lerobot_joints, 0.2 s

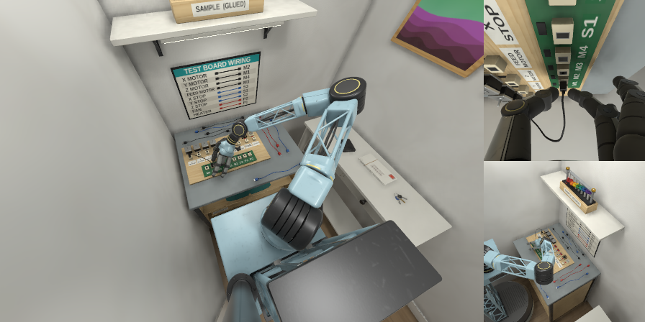R joints 58 76 66 127 -60 30 -133, 549 137 76, -2 63 -78, -100 5 6, 15, tips 0 -22 175, 30 96 175, 0 16 177, -30 96 175. Torso joints 613. Base. Camera 5 178 900, 50 -20 -84, -37 -93 0
{"j1.pos": 58.0, "j2.pos": 75.8, "j3.pos": 65.7, "j4.pos": 126.9, "j5.pos": -60.3, "j6.pos": 30.0, "j7.pos": -133.2, "grip.pos": 10, "thumb_x.pos": 0.0, "thumb_y.pos": -22.2, "thumb_z.pos": 174.6, "index_x.pos": 30.3, "index_y.pos": 96.0, "index_z.pos": 175.0, "middle_x.pos": 0.0, "middle_y.pos": 16.4, "middle_z.pos": 177.2, "ring_x.pos": -30.3, "ring_y.pos": 96.4, "ring_z.pos": 175.3, "t1.pos": 612.6, "forward.pos": 0.0, "left.pos": 0.0, "turn_left.pos": 0.0}

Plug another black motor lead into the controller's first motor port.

{"j1.pos": 60.7, "j2.pos": 75.0, "j3.pos": 69.0, "j4.pos": 127.2, "j5.pos": -57.4, "j6.pos": 33.2, "j7.pos": -135.1, "grip.pos": 17, "thumb_x.pos": 0.0, "thumb_y.pos": -27.1, "thumb_z.pos": 175.6, "index_x.pos": 30.3, "index_y.pos": 109.4, "index_z.pos": 168.0, "middle_x.pos": 0.0, "middle_y.pos": 23.3, "middle_z.pos": 178.2, "ring_x.pos": -30.3, "ring_y.pos": 112.3, "ring_z.pos": 166.8, "t1.pos": 612.6, "forward.pos": 0.0, "left.pos": 0.0, "turn_left.pos": 0.0}
